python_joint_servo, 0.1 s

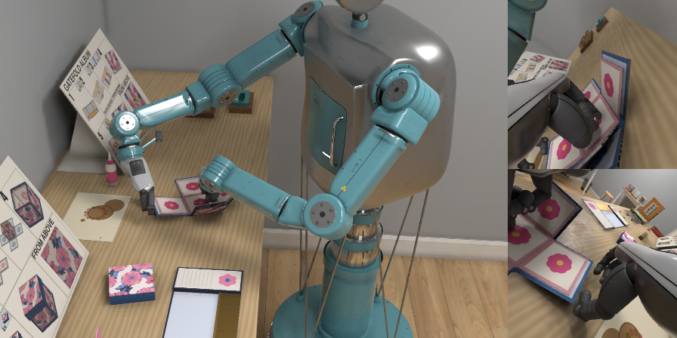R joints 64 4 -32 34 68 -80 -78, 576 -82 12, -7 4 -100, 3 100 4, 22, tips 19 21 107, 16 73 108, 6 44 74. L joints 47 15 -60 87 72 -57 -50, 422 -70 15, 7 -21 -97, 12 97 -20, 0, tips 21 -44 80, 17 -49 125, 6 -44 75. Torso joints 300. Base. Camera 857 1322 1040, -32 -78 -54, -93 36 3
right.servo_j([1.110, 0.071, -0.566, 0.593, 1.184, -1.388, -1.366])
right.gripper.move(0.022)
right.move_thumb(0.019, 0.021, 0.107)
right.move_index(0.016, 0.073, 0.108)
right.move_middle(0.006, 0.044, 0.074)
left.servo_j([0.813, 0.256, -1.047, 1.525, 1.248, -1.001, -0.871])
left.gripper.move(0.000)
left.move_thumb(0.021, -0.044, 0.080)
left.move_index(0.017, -0.049, 0.125)
left.move_middle(0.006, -0.044, 0.075)
torso.move(0.300)
base.move(0.000, 0.000, 0.000)

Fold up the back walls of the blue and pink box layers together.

right.servo_j([1.210, -0.002, -0.554, 0.307, 1.199, -1.350, -1.498])
right.move_thumb(0.017, 0.021, 0.106)
right.move_index(0.017, 0.073, 0.108)
left.servo_j([0.811, 0.254, -1.051, 1.512, 1.244, -0.998, -0.878])
left.move_index(0.016, -0.053, 0.126)
